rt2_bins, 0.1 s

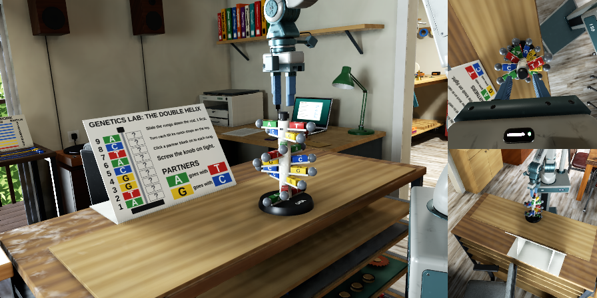R 474 -159 295, 1 0 -100, -82 57 0, 44. Camera 182 803 401, 43 -88 -22, -90 -43 -6

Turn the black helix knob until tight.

0 128 128 122 128 128 128 154
